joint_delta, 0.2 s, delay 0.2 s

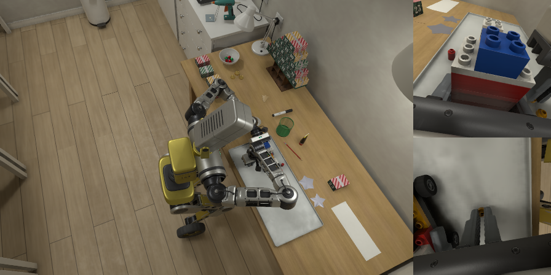R joints 99 22 -101 123 -87 79 1, 302 -32 24, 0 1 -100, -99 -15 0, 8. L joints 63 50 -86 114 122 -19 122, 401 -10 41, 14 -94 -31, -99 -15 0, 64. Torso joints 230. Base. Camera -115 -569 1454, 14 46 -88, 97 -24 2

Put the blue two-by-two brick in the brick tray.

R501496499496503504499515 L498500502500501500497490 B500500500
